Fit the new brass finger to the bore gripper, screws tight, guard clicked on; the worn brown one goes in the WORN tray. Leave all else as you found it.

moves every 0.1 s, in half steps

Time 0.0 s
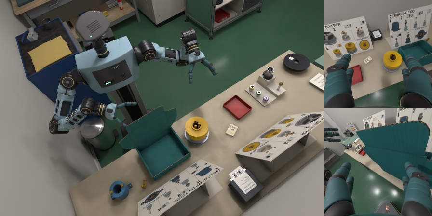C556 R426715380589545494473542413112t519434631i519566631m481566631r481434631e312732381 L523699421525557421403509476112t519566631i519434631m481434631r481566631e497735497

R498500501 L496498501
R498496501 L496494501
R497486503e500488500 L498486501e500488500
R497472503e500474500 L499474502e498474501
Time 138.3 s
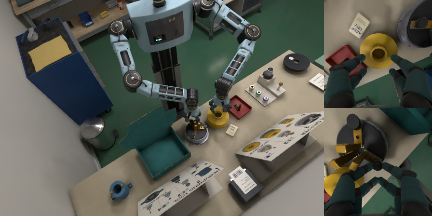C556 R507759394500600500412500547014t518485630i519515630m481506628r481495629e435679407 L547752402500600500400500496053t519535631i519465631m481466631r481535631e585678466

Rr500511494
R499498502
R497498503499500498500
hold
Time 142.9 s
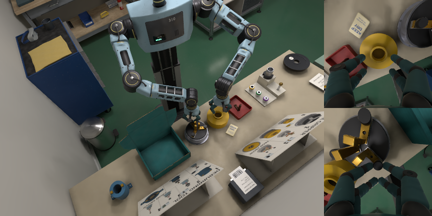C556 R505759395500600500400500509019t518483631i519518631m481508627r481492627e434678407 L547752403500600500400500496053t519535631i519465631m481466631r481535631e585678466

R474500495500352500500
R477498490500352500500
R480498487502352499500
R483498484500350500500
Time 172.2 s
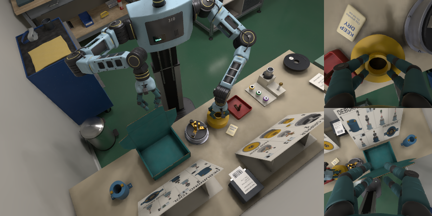C556 R460678370508592462402500479025t518479631i519521631m481520631r481480631e383643410 L546767402500600500400500496035t520524630i519473631m481472631r481527631e581684464

Lt499470486i500546473m500547473r500453473
Lt499474489i500542477m500543477r500458478
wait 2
L499474502
L499444502
L501406502
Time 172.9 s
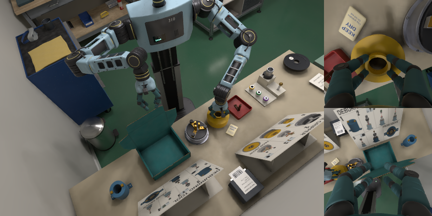C556 R460678370508592462402500479025t518479631i519521631m481520631r481480631e383643410 L546764402500600500400500496035t520525630i519473631m481472631r481527631e582682464

L501382504t499470487i500547472m500548472r500453473
L501366502t499467484i500550467m500552467r500449468
L496364501t499464481i500553461m500555461r500446462
L480370489500506500500
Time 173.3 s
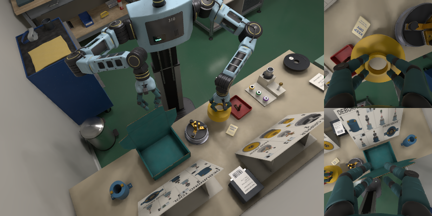C556 R460678370508592462402500479025t518479631i519521631m481520631r481480631e383643410 L546743402500600499400500496034t520524630i519474631m481472631r481527631e587675466

L458382474500514500500
L428416455502524499500m500554461
L405448439502532499500
L392478430502532499500
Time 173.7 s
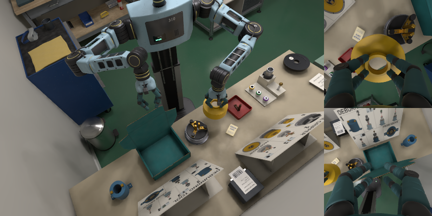C556 R460678370508592462402500479025t518479631i519521631m481520631r481480631e383643410 L536727395500600500400500508034t520524629i519474631m481472631r481527631e582670457

L389492428500530500500
L390500430498524501500
L398508436498520501500
L423530454
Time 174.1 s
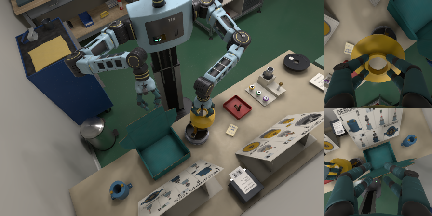C556 R460678370508592462402500479025t518479631i519521631m481520631r481480631e383643410 L517727383500600501403500524034t520524629i519474631m481472631r481527631e565670443

R501498504 L453554473498508501500
L480572489
L495574497
L502570501
